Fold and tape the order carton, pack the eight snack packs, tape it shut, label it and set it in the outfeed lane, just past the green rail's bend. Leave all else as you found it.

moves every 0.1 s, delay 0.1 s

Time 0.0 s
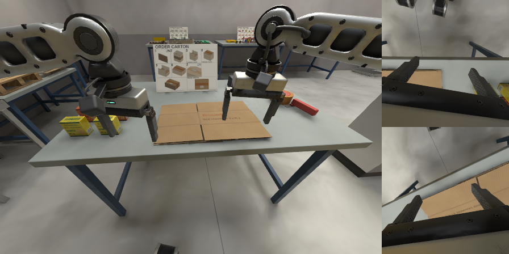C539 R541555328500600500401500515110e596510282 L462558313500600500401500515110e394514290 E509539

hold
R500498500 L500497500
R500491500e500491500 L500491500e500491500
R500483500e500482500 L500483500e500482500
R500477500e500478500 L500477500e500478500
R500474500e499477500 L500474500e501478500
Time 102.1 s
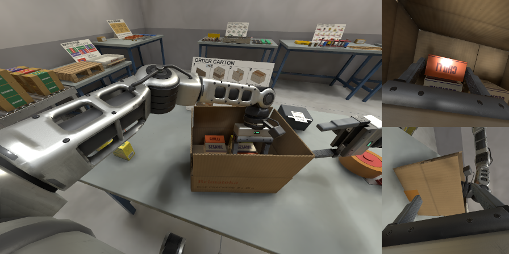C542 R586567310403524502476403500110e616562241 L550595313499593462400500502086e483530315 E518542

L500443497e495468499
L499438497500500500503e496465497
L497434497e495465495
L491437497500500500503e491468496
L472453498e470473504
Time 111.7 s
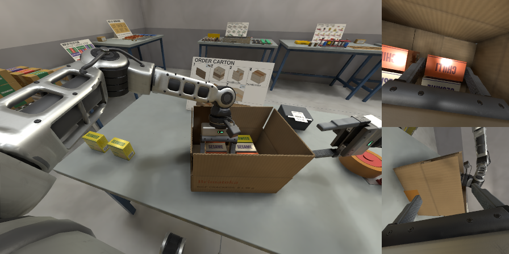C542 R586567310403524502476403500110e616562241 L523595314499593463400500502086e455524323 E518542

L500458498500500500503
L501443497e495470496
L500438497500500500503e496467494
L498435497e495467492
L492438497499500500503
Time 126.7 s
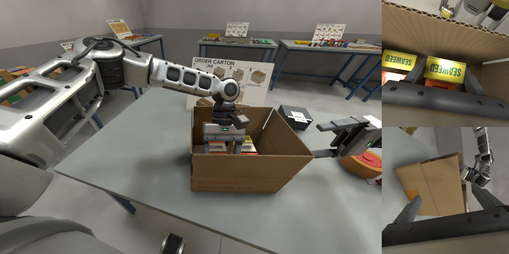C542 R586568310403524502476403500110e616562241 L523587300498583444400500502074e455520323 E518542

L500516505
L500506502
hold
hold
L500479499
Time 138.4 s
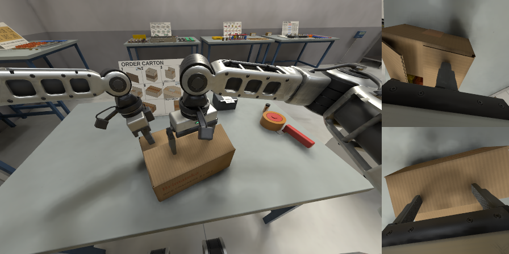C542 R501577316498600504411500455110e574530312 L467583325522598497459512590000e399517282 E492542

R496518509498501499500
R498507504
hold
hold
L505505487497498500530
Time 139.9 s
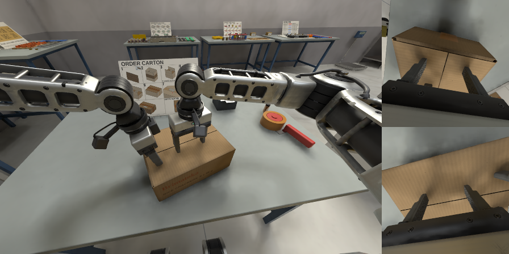C542 R501579320500600500410500455070e572532312 L472583313516598509455499589080e399511280 E492542

R515463529499526506500
R519471538498537508500
R524478543497543509500 L501507499
R529484545497545508500 L507507502499498501500
R534488544496546508500e521494491 L513507507499496501500
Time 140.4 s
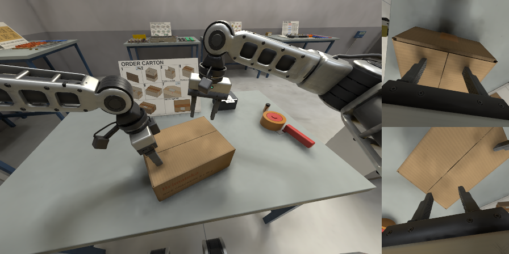C542 R512563338487599500402487515056e581526309 L472583313516598509455499589080e399511280 E492542

R541493542496546507500 L516507510499496500500
R547498540496545506500 L516507512500495499500
R550504536495544506500 L516507512500495499500
R554508533495544505500 L517507512500495500500
R557512528495543504500 L517507512500495500500
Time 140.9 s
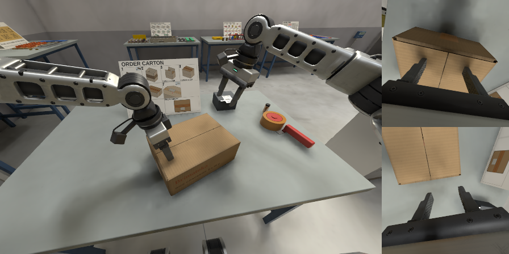C542 R536561359478597507450482585056e593526304 L480583318515599509448500586080e407512286 E492542

R558516522495541504500 L516507512501495500500
R559520517495538504500e521505484 L516507512500495499500
R560522513495537503500 L515507511500495499500
R560523510496536502500 L510507507
R560524507496536502500 L505507504
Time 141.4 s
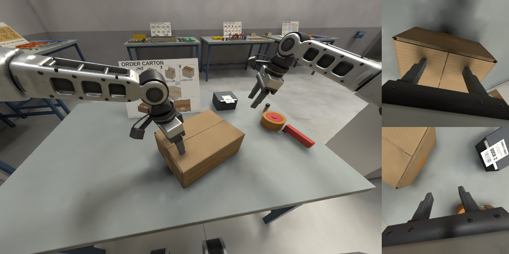C542 R568571369479597514523491597056e604529296 L488584323514599510442500582080e415512290 E492542

R560525503496535502500
R560526499497533502500
R560526495497532501500
R559526492497532501500e513503485
R559525490497532501500e511502486
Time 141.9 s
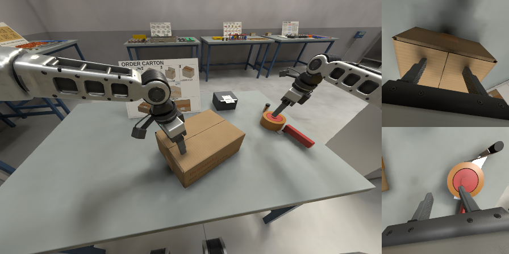C542 R601584368487597519577498564056e613534287 L488584323514599510442500582080e416512291 E492542

R555523489498530500500e510503486
R534515492498518500500 Le502502501
R512505498499506500500
hold
hold
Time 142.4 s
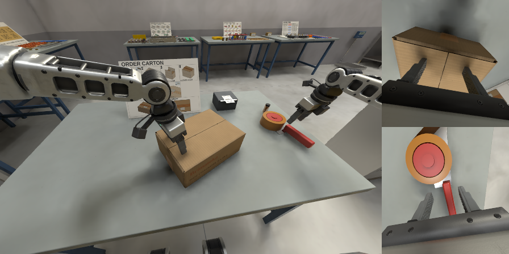C542 R620592364493598520594500534056e617535282 L488584323514599510442500582080e416512291 E492542

R499501501
hold
R499501501
R499502501
hold
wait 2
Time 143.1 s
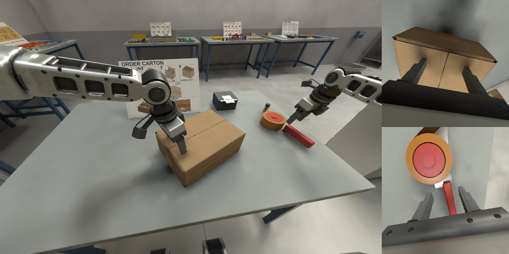C542 R619592364493598519594500534056e616535282 L488583323514599510442500582080e416512291 E492542

R500514501500500500496
R501528502500500500492
R501534502
R501532501500501500494
R501526500
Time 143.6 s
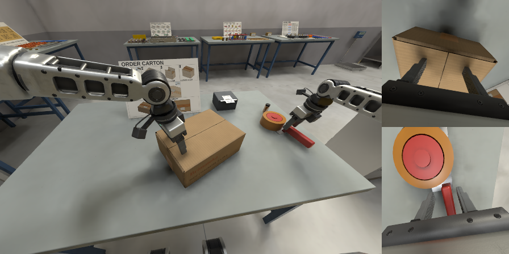C542 R620603365493598519594500534042e615538283 L488583323514599510442500582080e416512291 E492542

R500518501
R500509501
hold
hold
R500501501500500500479
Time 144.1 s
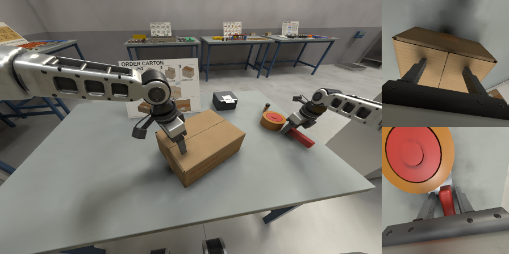C542 R620609365493598520594500533042e614541284 L488584323514598510442500582080e416512291 E492542

hold
hold
R500501500500500500497
R500501500500500500490
R500501501500499500490
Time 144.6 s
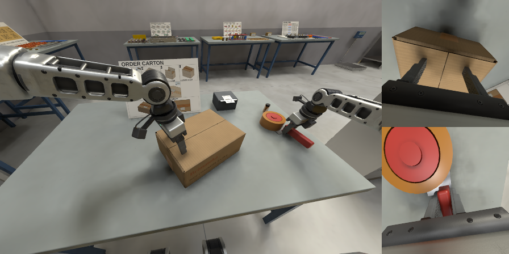C542 R620609365493598520594500533021e614541284 L488584323514599510442500582080e416512291 E492542

R500501501500499500490
hold
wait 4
R500482500
R499464501500499500500
R496453507504491502500
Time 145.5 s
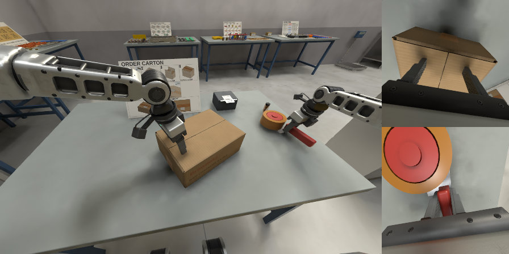C542 R620605364494598519594500534022e615540283 L488583323514599510442500581080e416512291 E492542

R493454512508480504500
R489458516512470505500
R486464519516463506500
R484468520520461505500
R484470519522462504500
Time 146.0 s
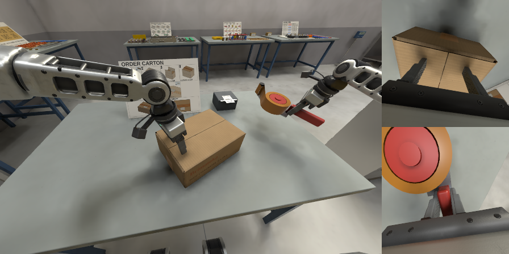C542 R614582372474592530566494575022e615535284 L488584323514599510442500581080e416512291 E492542

R483471519524464503500
R482474519527466502500
R481478519530468501500e495500507
R481482519532469500500e492502507
R480485519534472498500
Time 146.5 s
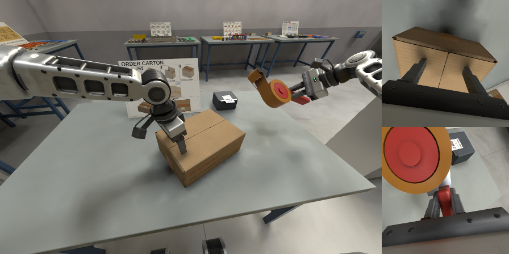C542 R605569381448574544514457589022e611535288 L488583323514599510442500581080e416512291 E492542

R479491518536475498500
R479497518538479497500
R479502519540483496500
R480508519541487494500
R480515518541491492500
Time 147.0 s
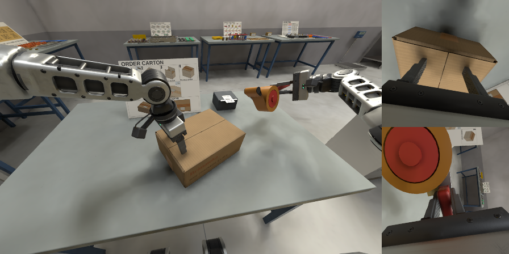C542 R593566392429538559475408530022e607543292 L488583323514599510442500581080e416511291 E492542

R480522514540495491500
R479526509535499491500
R477526498521500494500
R476522489508500498500
R485512490
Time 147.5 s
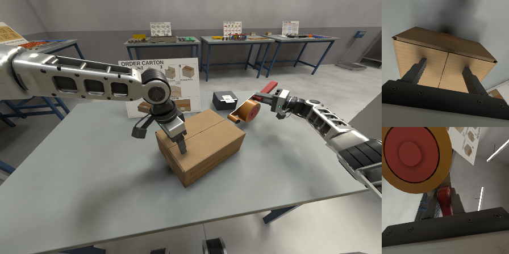C542 R581578395429511570461412474022e601561290 L488583323514599510442500581080e416511291 E492542

R495503496
hold
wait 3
R500500500
R501500500
R501500500500500502500
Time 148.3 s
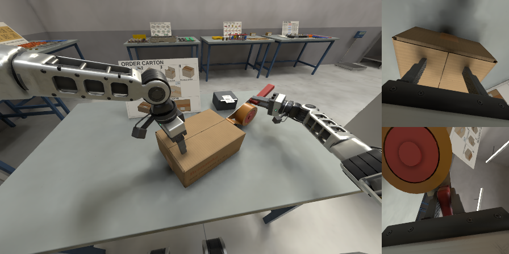C542 R579580394429510570461412473022e603564286 L488583323514599510442500581080e416511291 E492542

hold
hold
hold
R494502495499500500500
R487503489499499500500
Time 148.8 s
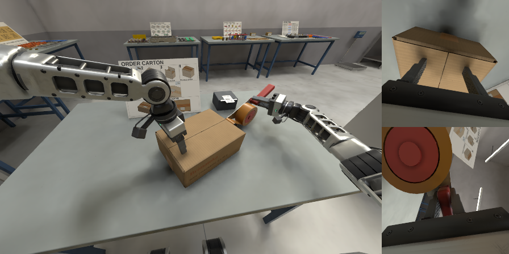C542 R579580393429509570462412473022e603565286 L488583323514599510442500581080e416511291 E492542

R487502489
R491501493499500502500e502507491
R497503498496500507500e494508499
R501506502492499512500
R501504503490499513500
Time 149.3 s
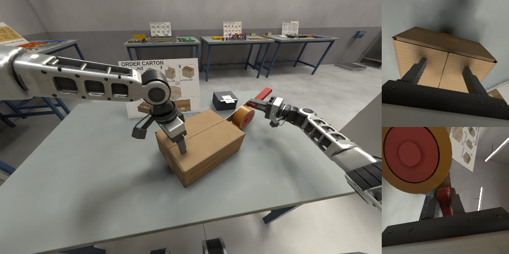C542 R575582390428509569466409476022e604568280 L488584323514599510442500581080e416512291 E492542

R500499502492500511500
R500492502
R501487503499499502500
R504483504502499498500
R508480506504500494500 L501506503500499500500
